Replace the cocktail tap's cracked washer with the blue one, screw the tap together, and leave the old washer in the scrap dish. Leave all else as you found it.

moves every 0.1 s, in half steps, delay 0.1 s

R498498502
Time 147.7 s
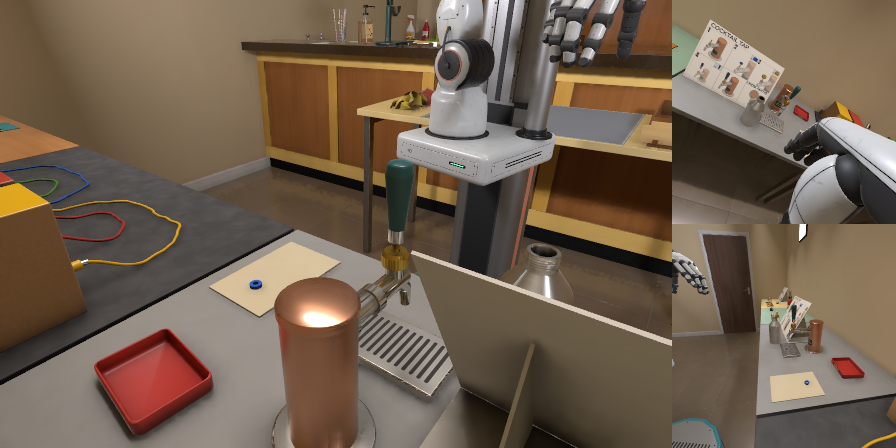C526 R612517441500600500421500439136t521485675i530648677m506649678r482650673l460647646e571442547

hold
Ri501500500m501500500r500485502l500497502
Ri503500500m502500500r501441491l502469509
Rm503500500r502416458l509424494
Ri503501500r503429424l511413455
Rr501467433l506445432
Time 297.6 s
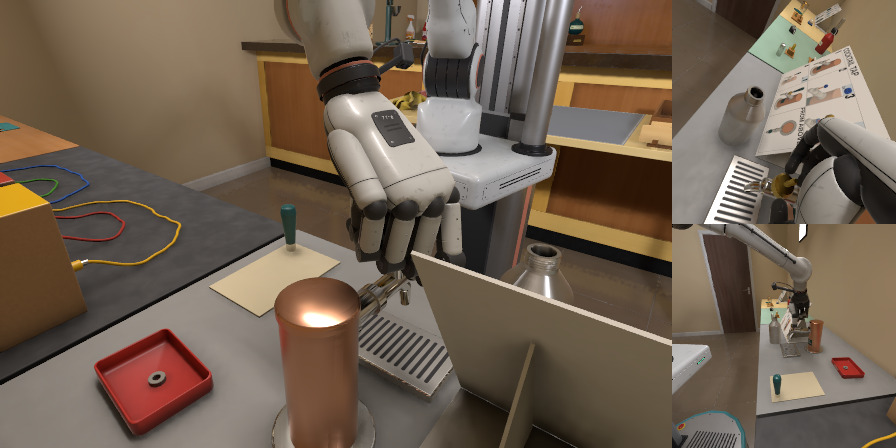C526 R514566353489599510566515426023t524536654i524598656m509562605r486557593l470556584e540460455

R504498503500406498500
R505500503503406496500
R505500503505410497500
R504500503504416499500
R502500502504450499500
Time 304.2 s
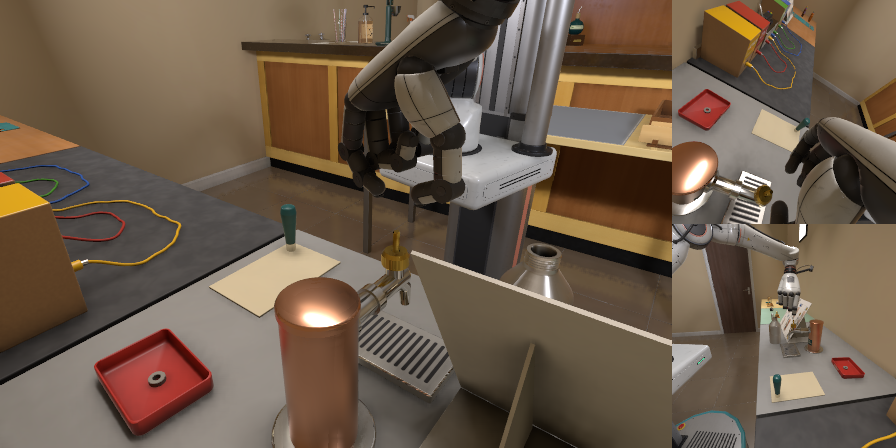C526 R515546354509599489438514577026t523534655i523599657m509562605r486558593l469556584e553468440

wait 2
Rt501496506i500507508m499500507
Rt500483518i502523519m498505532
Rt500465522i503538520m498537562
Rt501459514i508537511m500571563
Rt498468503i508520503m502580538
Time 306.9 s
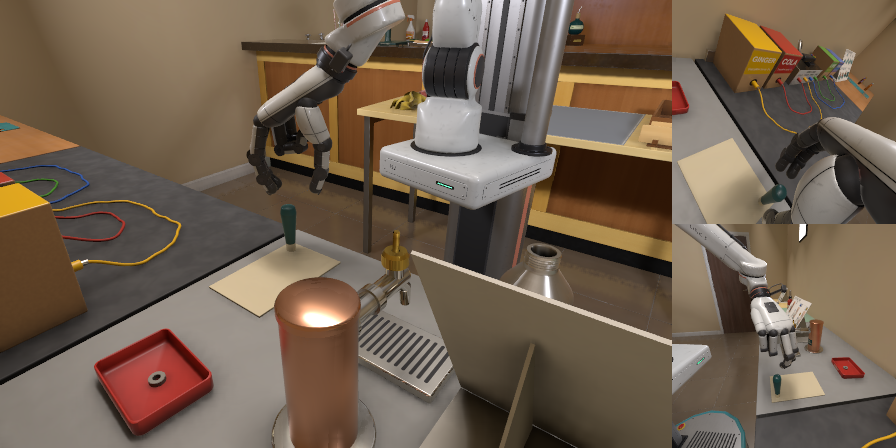C526 R478566422503600499403503525050t522533676i533604678m509605677r486557592l470555583e556443490

R483520533503496505500t501511498i500493499m500493499r500500499l500500499
R491508514t500499500i500499500m500499500r500500501l501500500
Rt500507499i500496499m500496499r500500499l501500499
Rt499493501i501503500m500502501r500500501l500500501
Ri500502501
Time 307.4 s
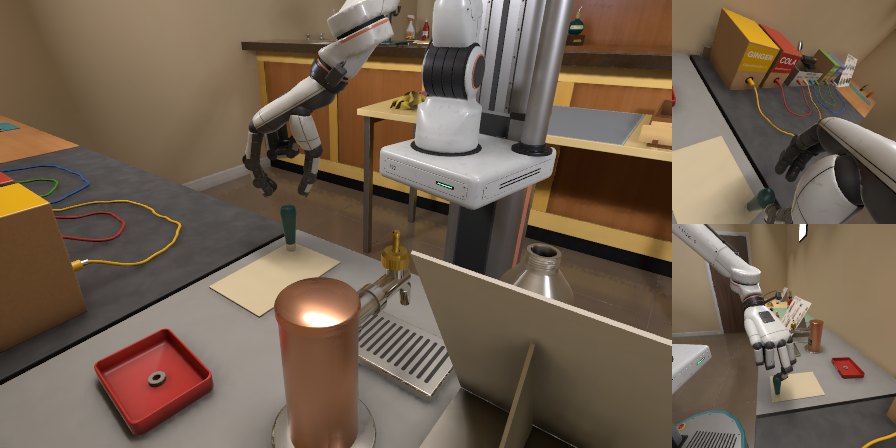C526 R475570428501600500402501521043t522536676i533600677m509600677r486557593l470555584e557442492

Rt500495501m500502501l500500501
hold
R500500500
hold
R500500500
hold
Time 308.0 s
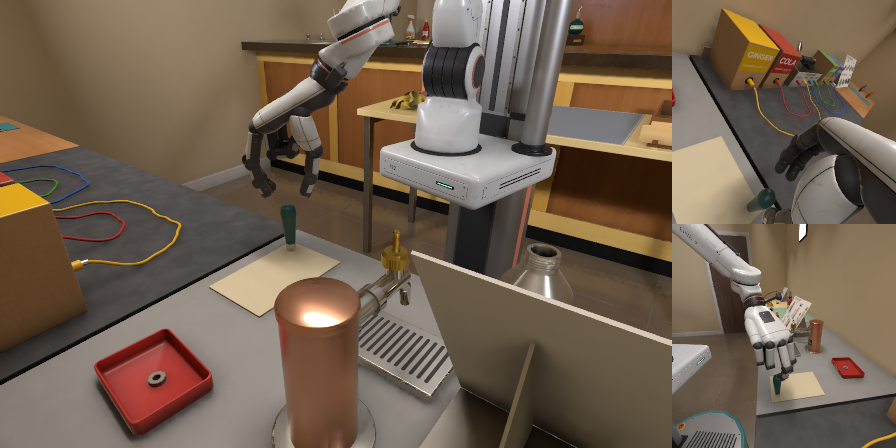C526 R475570428500600500402500521050t521531677i533602679m509602678r486557594l470555585e556442492

hold
R500520502
R502540502
R502556502
R500554502
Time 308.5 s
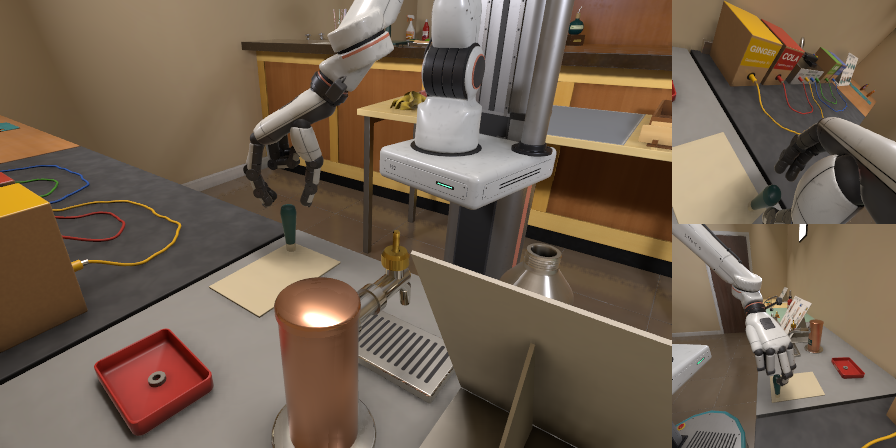C526 R475576428500600501402500521050t521531677i533602679m509602678r486557594l470555585e554443489

R500542502
R502526502
R502510502
hold
hold
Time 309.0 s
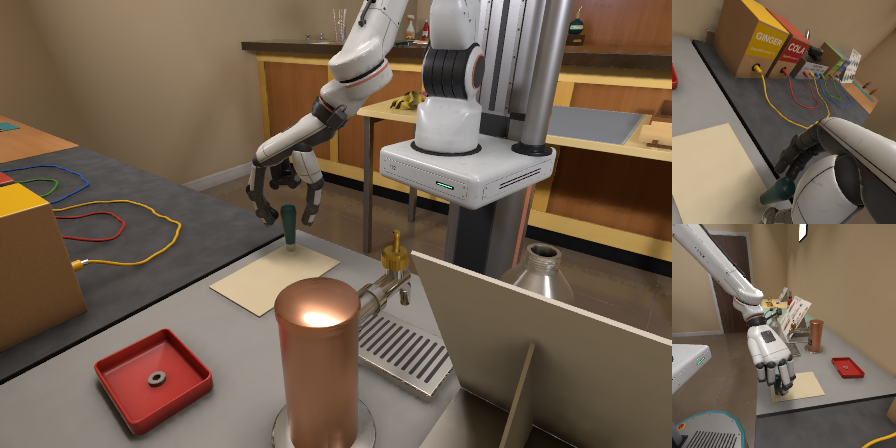C526 R475584428500600500402500521050t521531677i533602679m509602678r486557594l470555585e550445483

Rt500506500i500493499m500495500
hold
Rm500495500
Rt500504500i500496500m500495500
Rt500504500i500496500m500495500
Rm500495500
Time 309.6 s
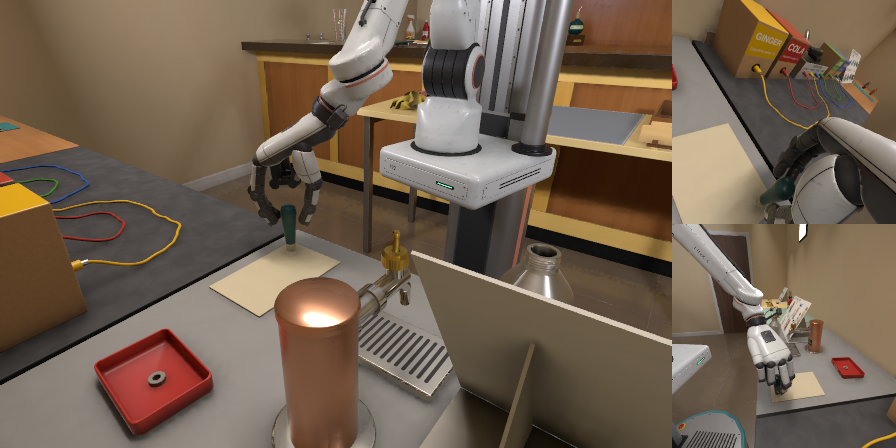C526 R475584428500600500402500522037t522537677i533595678m509596678r486557594l470555585e550445483

Rt500504500i500496500m500495500
Rt500504500i500496500m500495500
Rt500504500m500495500
Rt499504500i500496500m500495500
Rt499500500i500496500m500499500
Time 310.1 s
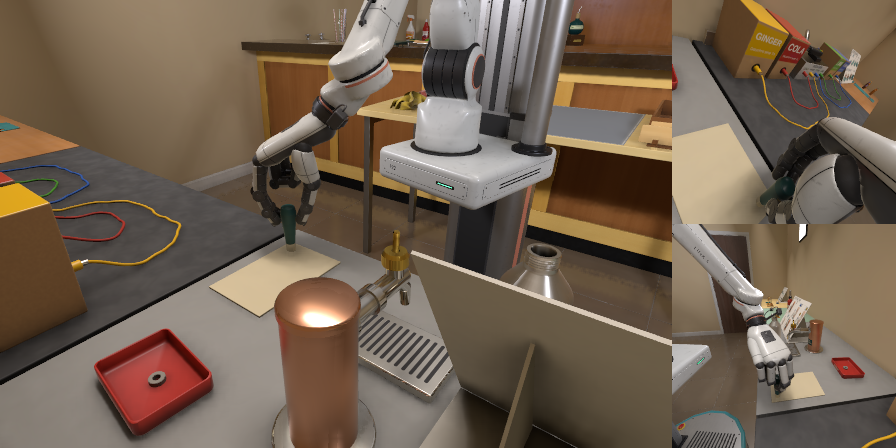C526 R475584428500600500402500522024t522543677i533589678m509588678r486557594l470555585e550445483

Rm500501500
R500490502t500503499i500501500m500499499
R500474502t501513497i500497499m500494498r500500498l500500498
R502462500t502520495i499494498m500490497r500500496l501500496
R502458500i499492498r500500496l501501496
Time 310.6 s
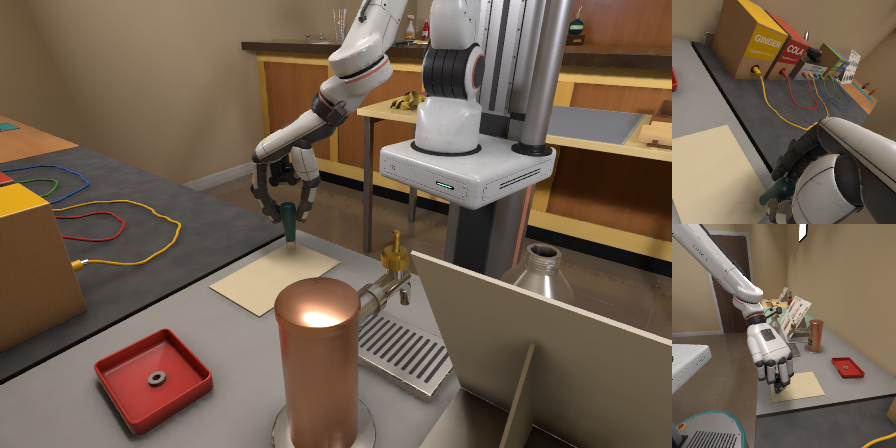C526 R475582428500600500402500521022t521544677i534587678m509587678r486557593l470555584e551444484

R502470502i498492497m499490496r500500496l501501496
Rt501518495i498491497m499489496r500500496l501501496
R500498502t502519494i498490497m499489495r500501496
Rt502520494r500501496l500501497
R500498502t502521493m500489495r500501496l500501497
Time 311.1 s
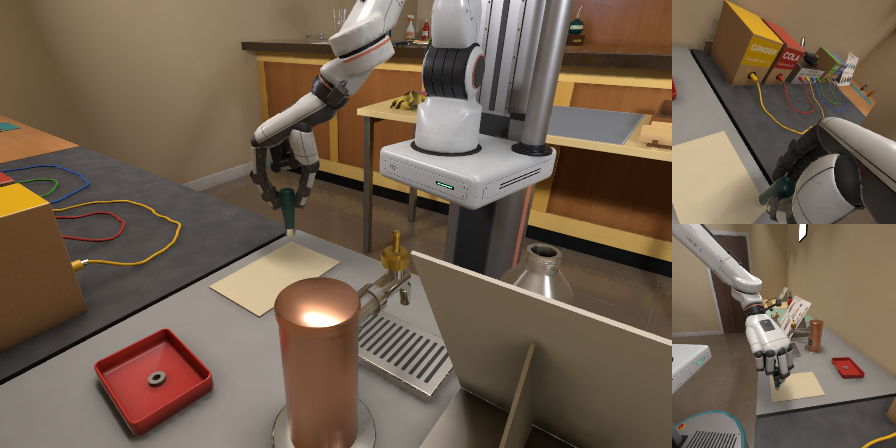C526 R475576428500600500402500521019t522546677i533586678m508586678r486557587l470557578e554443488

R503490495500492500500r500501496l500501497
R510476482500476500500t502522493i499490496r499501496l500501497
R522464466500456500500m499488495r499501497
R531456449498436500500t502523492i498489496r499502498l500501498
R530458445498432500500t502524492
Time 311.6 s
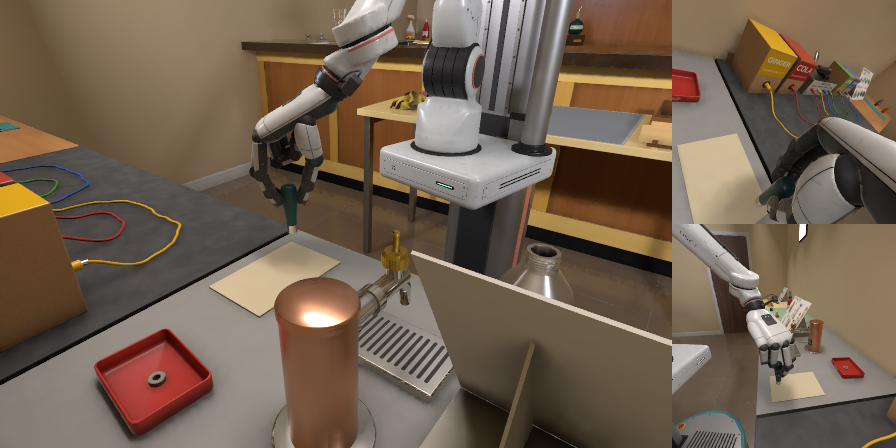C526 R477571423500600501400500503019t522546676i534586677m509586678r486558581l469558573e557442493

R524466456498442500500r500502499
R520474465498452498500
R519476469498456498500
R517478469496458499500
R514480474496464499500
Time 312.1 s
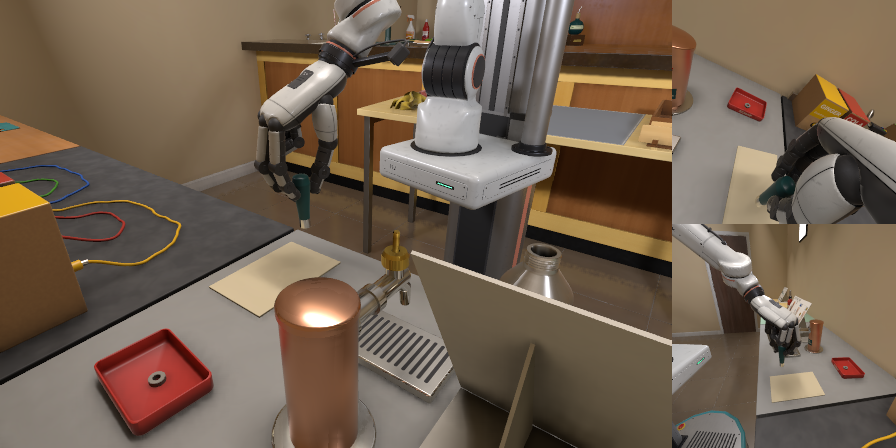C526 R484563411500600502412501452018t522546676i533586677m508586678r486560580l469559572e562441500

R511482478498468500500
R510486480498470498500
R512488482498470498500
R510486482498470500500
R510484480498470500500
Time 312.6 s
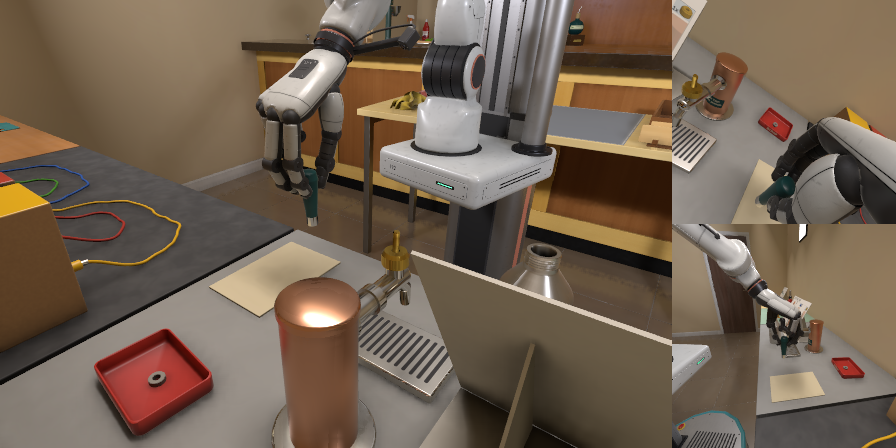C526 R488559405500600501432501427018t522546676i533586677m508586678r486560580l469559572e563441501

R513486478498468498500
R513486476498464498500t501523492i498488496m500487494
R513484476498464498500
R513484476498466498500
R513484476496464497500
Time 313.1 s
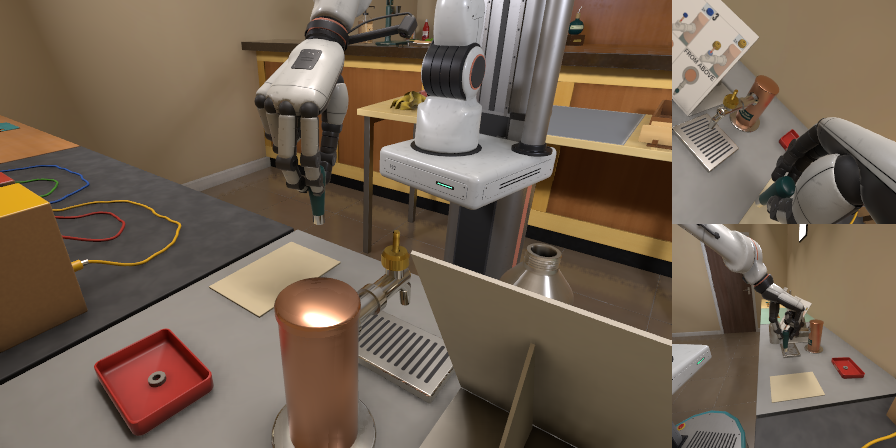C526 R491555399499600501459501409018t522546676i533586677m508586678r486560580l469559572e561442498

R517480469496454497500
R520474461498440498500
R524470454500430498500
R528466445499420496500
R532464437499412496500
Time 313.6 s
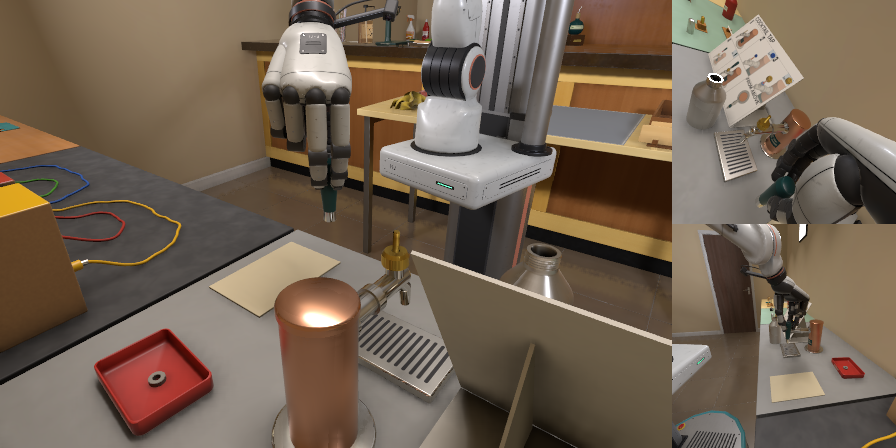C526 R496549389498600501508501400018t522546676i533586677m508586678r486560580l469559572e553443491

R534464436501410496500
R536464436501410496500
R534466438501416496500
R533470442501424494500
R532474447503434495500
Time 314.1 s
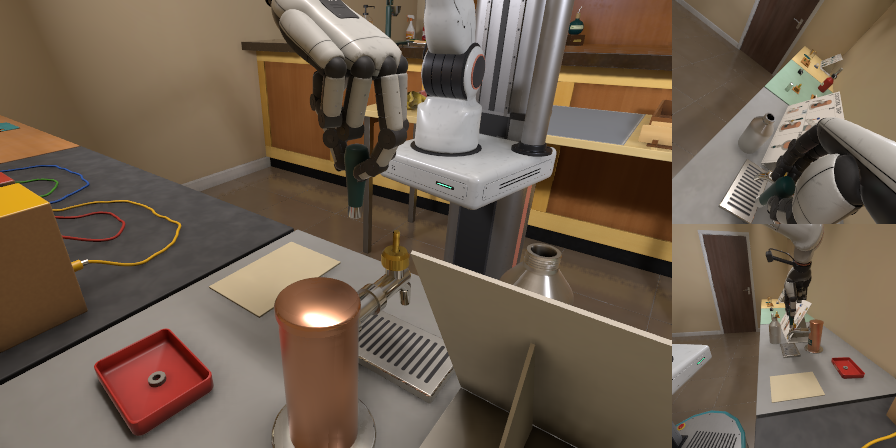C526 R505539371498600499580501440018t522546676i533586677m508586678r486560580l469559572e538453468

R529476451503444496500
R526478456500452498500
R525484460500456498500
R521492468502466498500
R515498477502478498500
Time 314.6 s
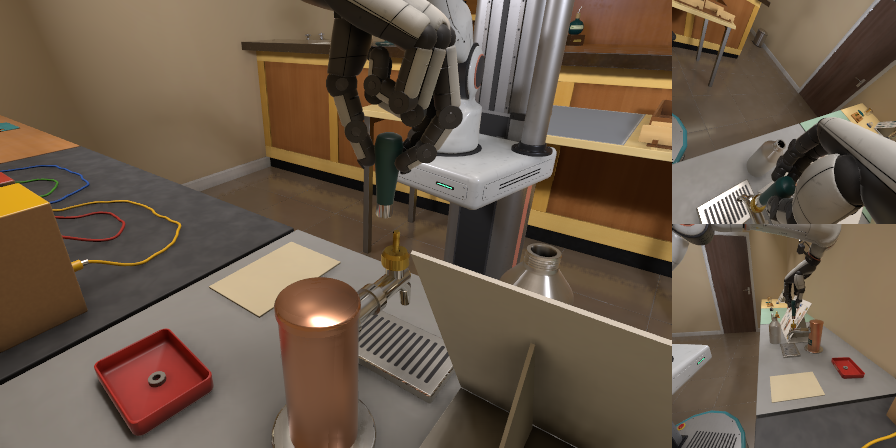C526 R512533357500600499599500489018t522546676i533586677m508586678r486560580l469559572e531471446

hold
R502500500502498500500
R501498504
hold
hold
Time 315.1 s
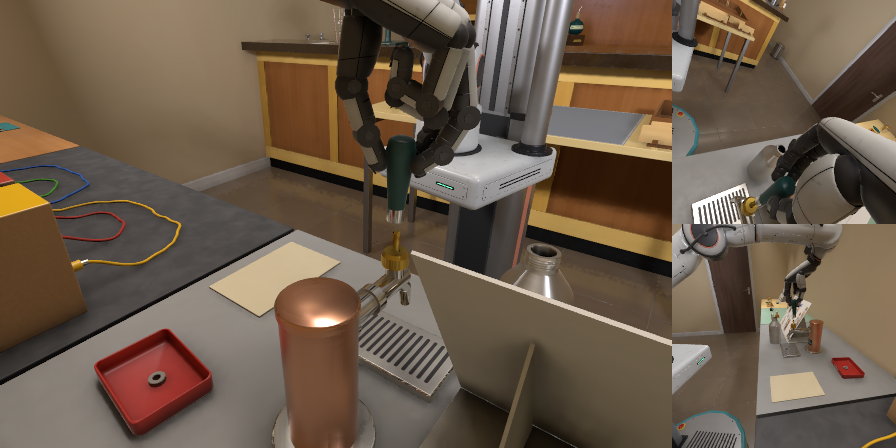C526 R514533354500600500600500500018t522546676i533586677m508586678r486560580l469559572e530479439

hold
R501498506
hold
hold
hold
R504508501
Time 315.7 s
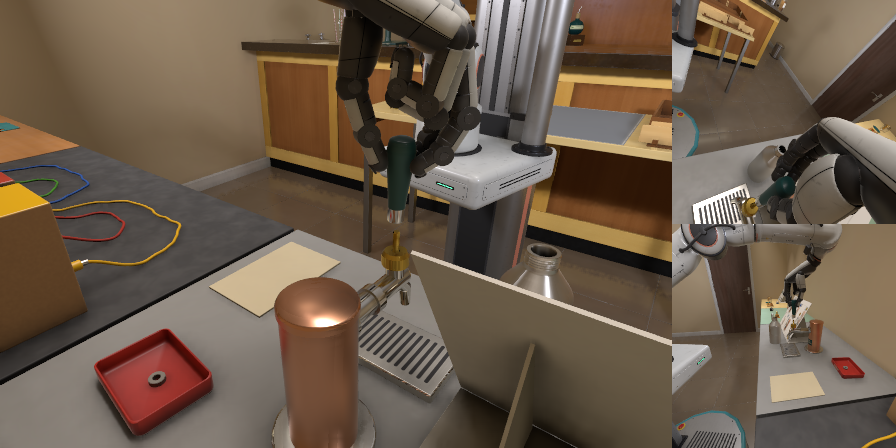C526 R514533354500600500600500500018t522546676i533586677m508586678r486560580l469559572e530478440

R506516499
R504516501t500523493
R502510502
R499508504
R499506504
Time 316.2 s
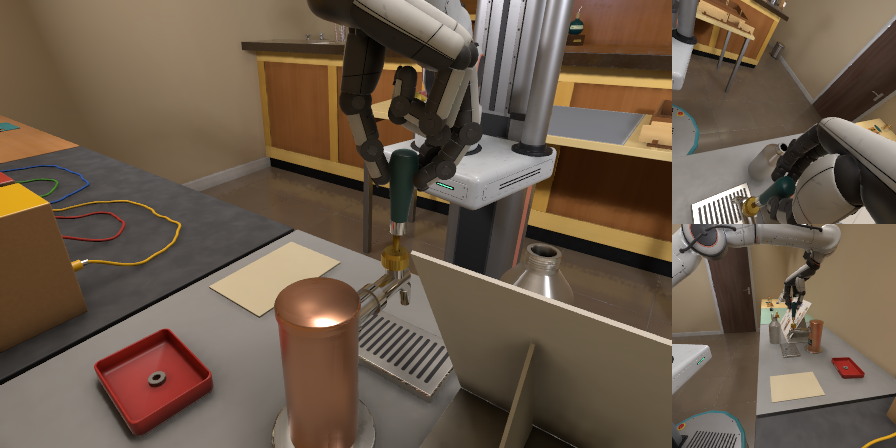C526 R515537353500600500600500500018t521546676i533586677m508586678r486560580l469559572e531478439

hold
hold
hold
hold
R499502506
R496504507500504500500
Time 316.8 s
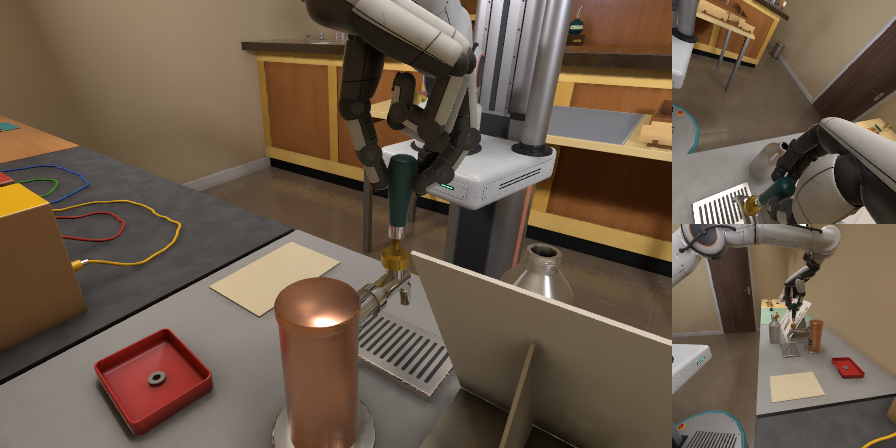C526 R515538353500600500600500500018t521546676i533585677m508586678r486560580l469559572e531478440

R499502504498528500500
R499502504500552500500
R499502504498562500500
R499502504498570500500
R499502504498580502500
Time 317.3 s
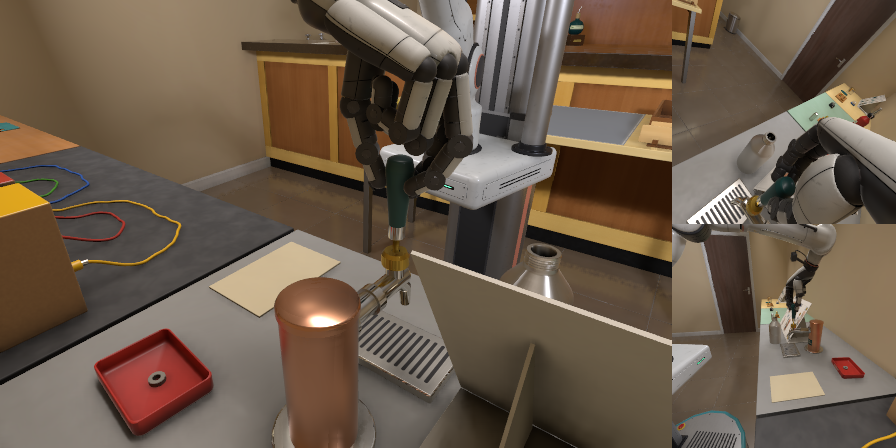C526 R515538354500600501592500461018t520546676i533585677m508585677r486560580l469559572e533467448

R501502504498584502500
R501502504496582501500
R501502504495578503500t503524493
R501502504497574504500
R499502504497562504500
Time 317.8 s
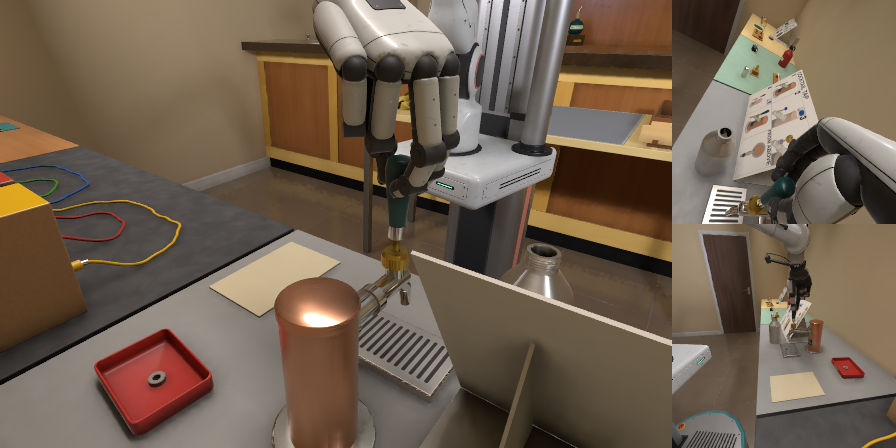C526 R515538354501600501539501408018t520546676i533585677m508585677r486560580l469559572e544451468

R499502504497554504500
R499502504500554502500
R501502504500552502500
R501502504499546504500
R501502504499542504500
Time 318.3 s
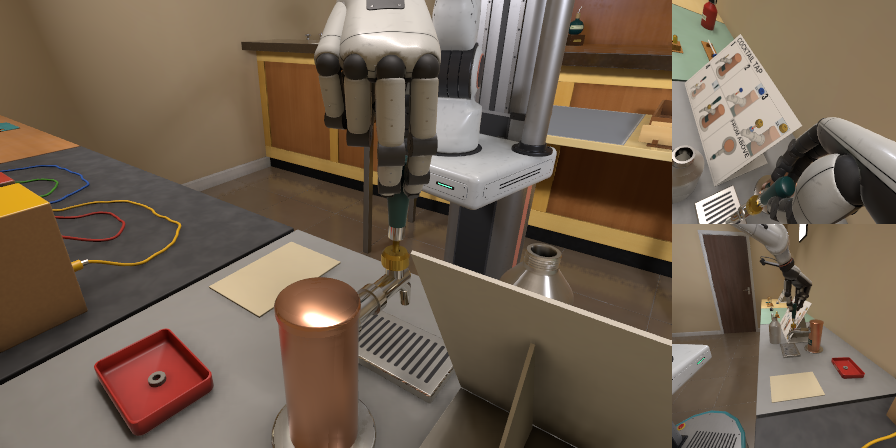C526 R515538354501600500488501401018t521546677i534585677m508585677r486560580l469559572e553446478

R500502502500542502500
R500502502500544502500
R502502502500544502500
R502502502502544502500
R500502502502548502500
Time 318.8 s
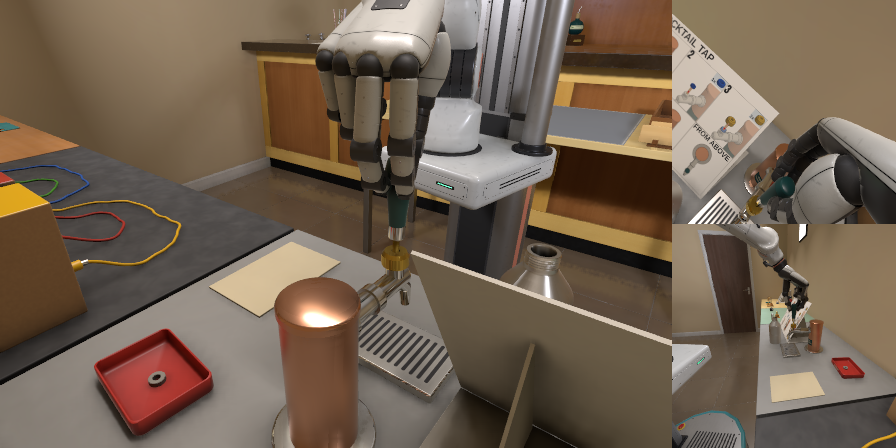C526 R515538354501600500449500414018t521546677i534585677m508585677r486560580l469559572e557445480

R500502502502548502500
R500502502502552502500
R500502502502568502500
R500502502502584500500t502524492m500489496
R500502502502590500500
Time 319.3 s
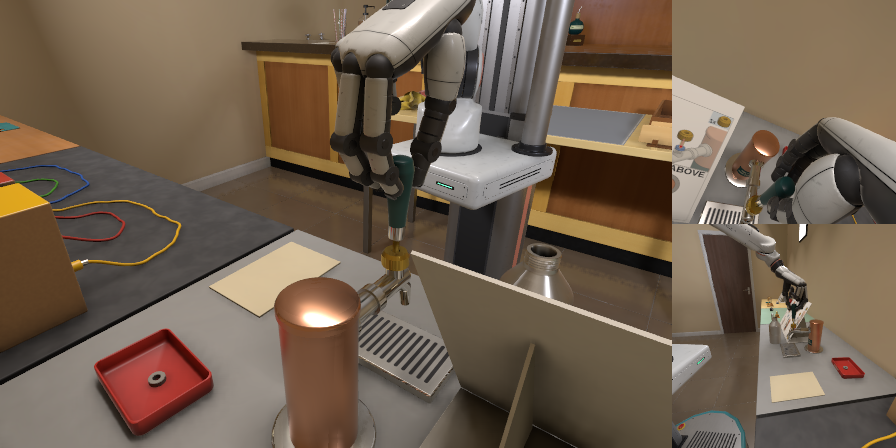C526 R515538354501600499411500454018t521546677i534585677m508585677r486560580l469559572e559446474

R500502502504590503500
R500502500504586503500
R498502502502586500500
R498502502502582498500
R498502502504574499500
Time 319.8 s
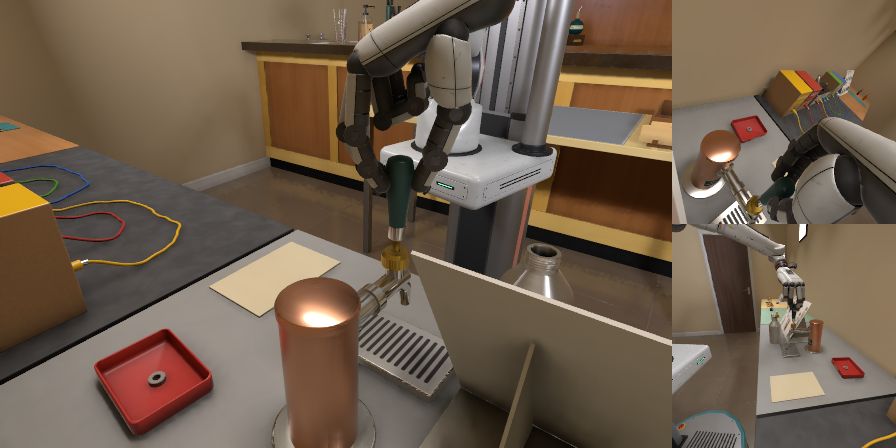C526 R515538354500600499406500535018t521545677i534585677m509585677r486560580l469559572e559457453

R498502502504564499500
R497502504502560498500
R497502504500552500500
R499502504500530500500
hold
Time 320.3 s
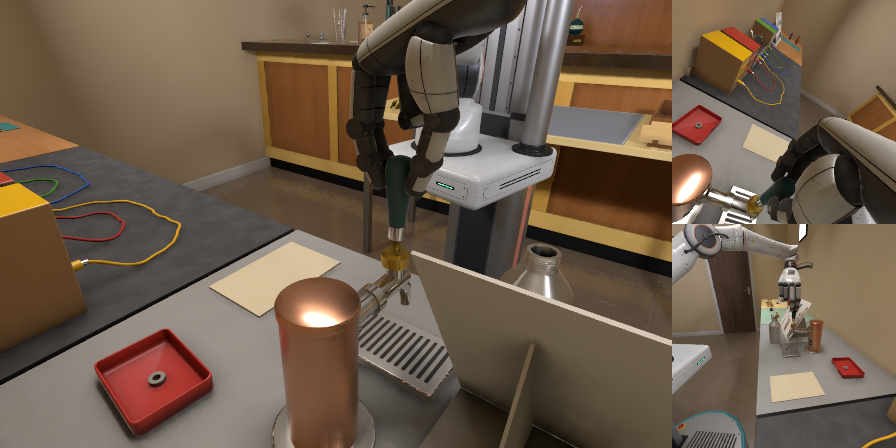C526 R515538354499600499439500579018t520546677i534585677m509585678r486560580l469559572e555474434

Rt504524492
hold
Rt503517495i498492498m500492497
Rt500505499i499498499m500498499
R499502504500498500500t499499500i500501500m500501500
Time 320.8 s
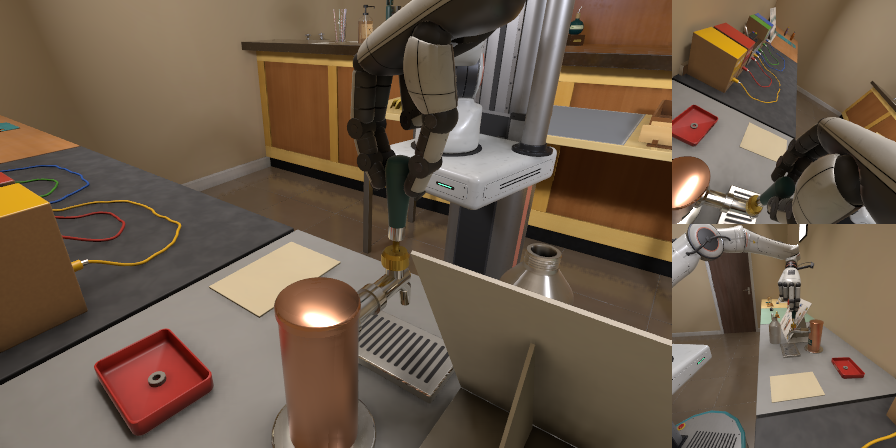C526 R515538354500600500440500580019t521545677i533585677m509585678r486560580l469559572e554476433

Rt499499500i500501500m500502500
R499502504500492500500t500499500i500502500m500502500
R499500504500472498500t500498500i500503500m500503500
R499496504498452498500t500494499i500507500m500507500r500499502l500499502
R499494504495446497500t500490499i500510500m500510500r500499505l501498505
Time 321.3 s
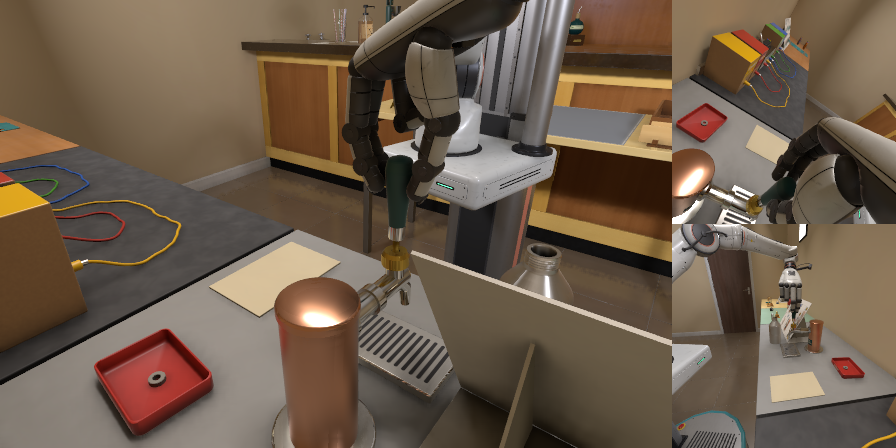C526 R515539354501600501429500570026t521542677i533588677m508589678r486560580l469559572e555473436

R501494504495442497500r500498505l500498504
R502494502496432497500t501497500i500505500r500498509l501498507
R502494502497422495500i500502501l500499505
R500494502495416493500r500500505l501500504
R500494502495410493500r500500503l501500502
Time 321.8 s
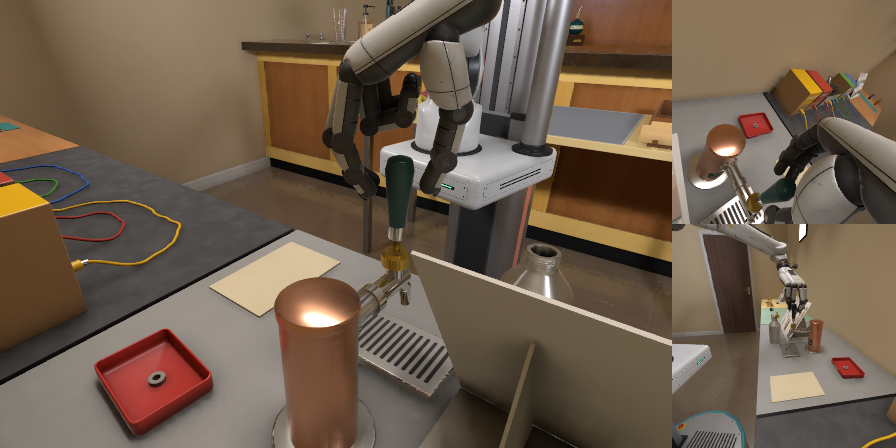C526 R515539354506600501401506513043t521534676i533598678m508598678r486557590l469556581e558457453

R500492502497406493500r500500503l501500502
R500492502499416496500l500500502
R500494502499426496500l500500502
R500494500499430496500l500499502
R500494500499436496500
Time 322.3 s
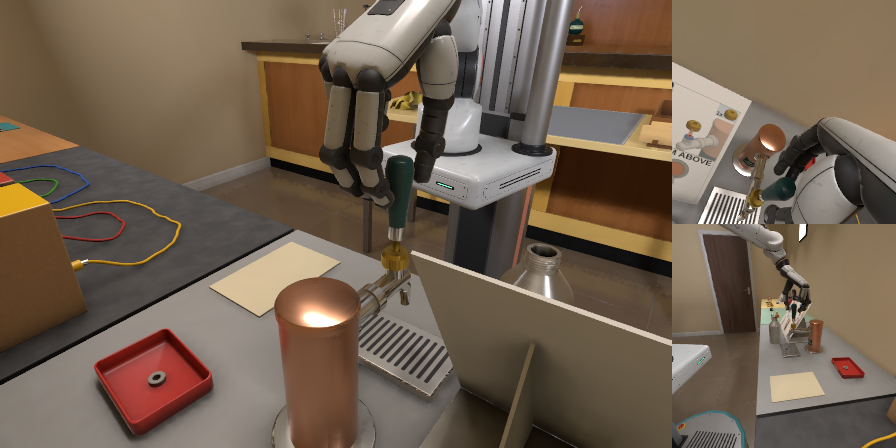C526 R515539354509599510423513438042t521534676i533598678m508598678r486558593l469556584e557448470

R500494502499440496500
R500496502501440496500
R498496500501442496500
R500496500501442496500
R502496500503442496500
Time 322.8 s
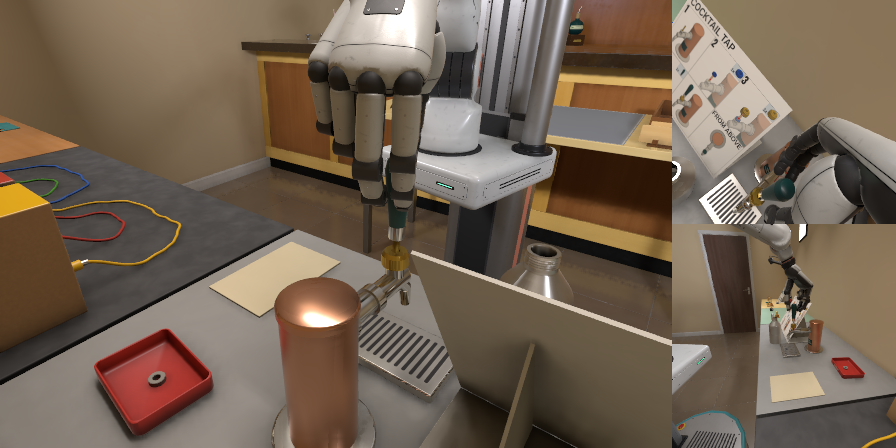C526 R515539354504599516470517406042t521534676i533598678m508598678r486558594l469555585e553448471

R502496500502440498500
R502498500502436498500
R504496503504432499500
R504496503504428499500
R505498503506424499500
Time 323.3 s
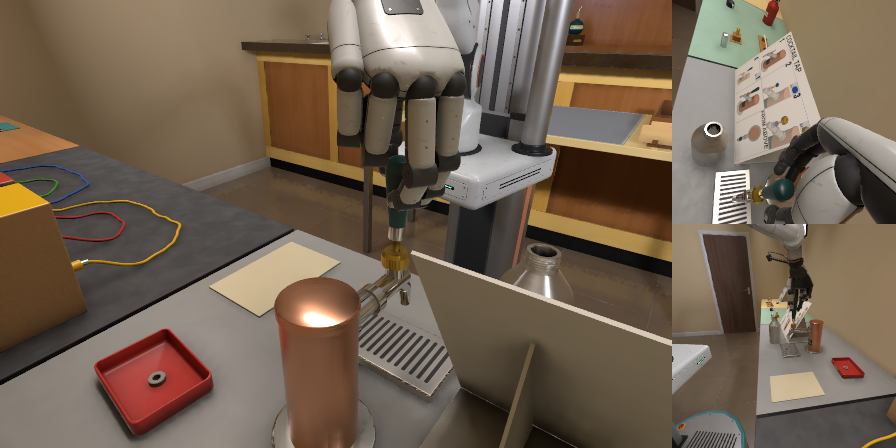C526 R515538354492598519530521407042t521534676i533598678m508598678r486558594l469555585e547452465

R505498505506420501500
R505498505506416501500
R505496507505412503500
R505498507505410505500
R504498509505412505500
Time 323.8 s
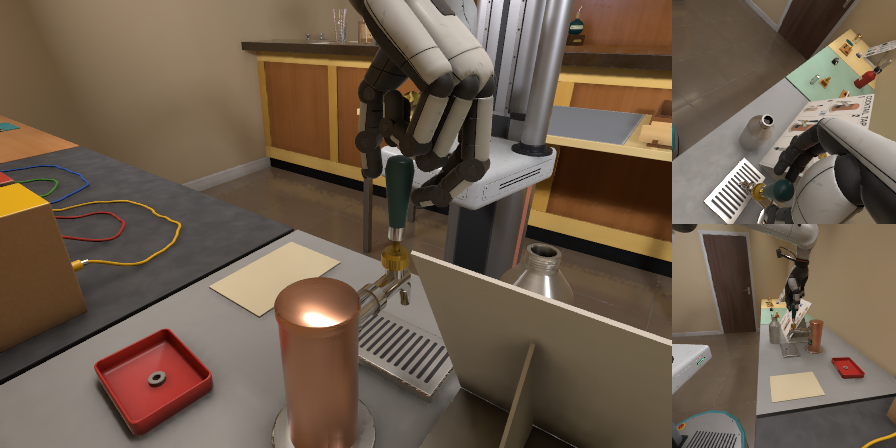C526 R515538354476596510586526457042t521534676i533598678m508598678r486558594l469555585e542461453

R502498509505412505500
R502498509505414505500
R503498507503444505500
R501498504504478503500
R499498504
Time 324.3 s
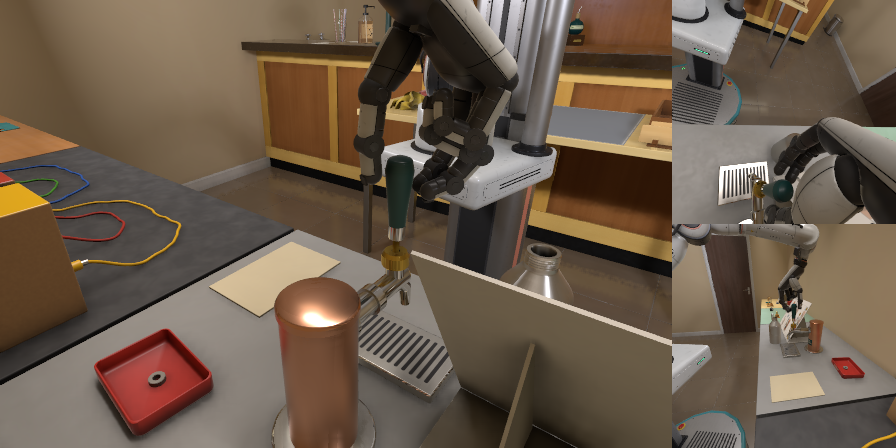C526 R515538354470595491593531521042t521534676i533598678m508598678r486558594l469555585e542467444

hold
Rt500501500i500498500m500499500
Rt500504500i500495500m500496500
Ri500494500
Ri500494500m500496501
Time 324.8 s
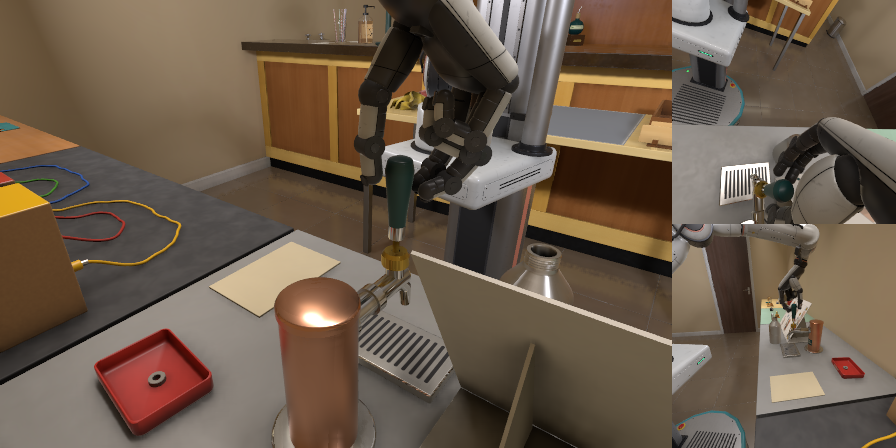C526 R515538354470595493592531522037t521537676i533595678m508595678r486558594l469555585e542468443

Rt500503501i500494500m500496501
Rt500503500i500494500m501495500
Rt500504500i500494499m501494499
Rt500505500i500494500m500494500
R502498502500502500500t499500500i500499500m500495500
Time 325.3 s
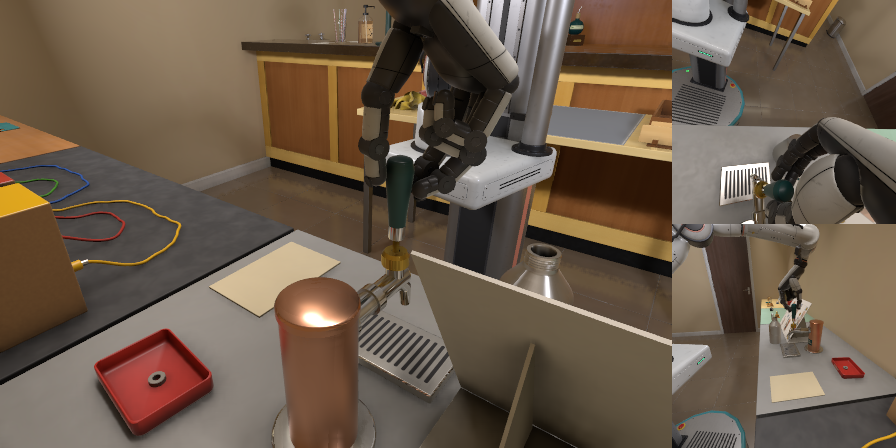C526 R515538354470595493593531522026t522541677i534587678m509588678r486558594l469555585e542469443

R500498500500530500500t500504499i499498499m500499499
R500498498500564500500t502519495i498491497m499493496r500500497l501501497
R499498496498582500500t504532489i497485494m499487493r500500496l501501496
R499496496498588500500t504536486i497482493m499484492r500500496
R498496498496586501500t504536486i497481493m499483492r500500496l501501496
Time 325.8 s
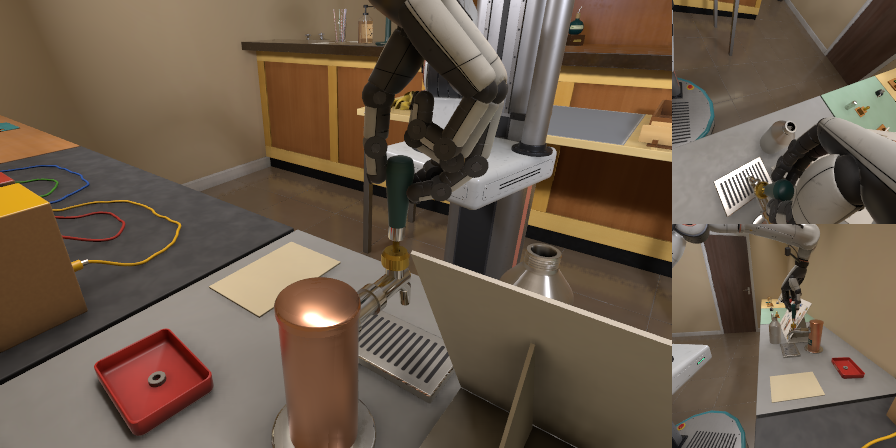C526 R515538354470595510592531476022t521543676i533586678m509587677r486558590l470556582e541466446

R496496497496584501500t504535487r500500496
R496496497498584502500r500500496l501501497
R495496497497584504500t504535487r500501496l500501497
R494496499497580505500
R494494499497580504500m500483493r499501496l500501497
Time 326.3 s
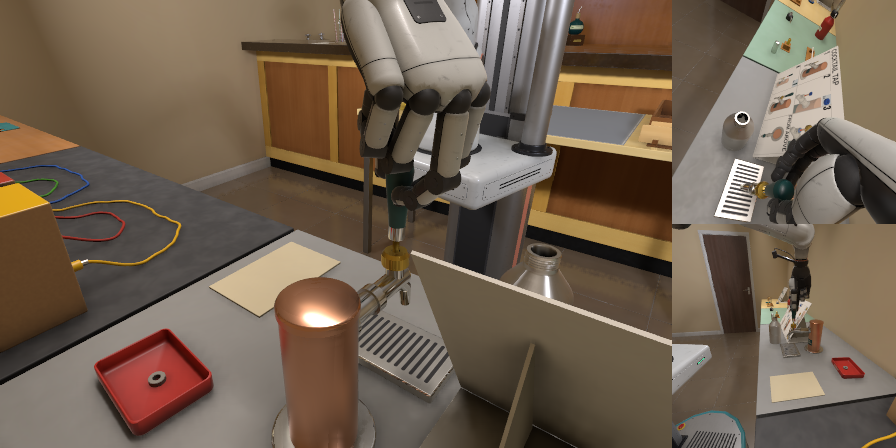C526 R515538353487595528545531417021t521544676i534585678m508587677r486558585l470558577e544459454

R494494501499578504500
R494494501499578504500r499501497l500501497
R495496503501576504500
R495496503502576502500t504536487r500502498l500501498
R495496503502578502500
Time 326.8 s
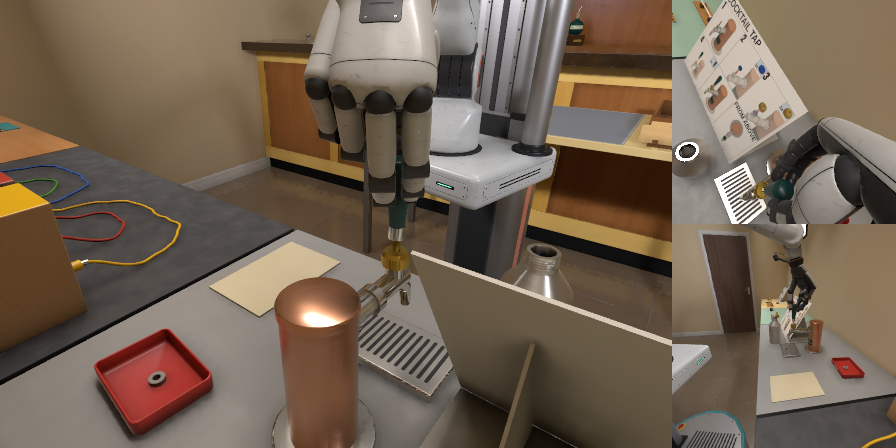C526 R515539353509595529476531408021t521543676i534585678m509586677r486559581l469559573e548453462

R495496505502578502500
R495496505504578501500
R494496507504584501500
R496496507504588501500
R496496509504592499500
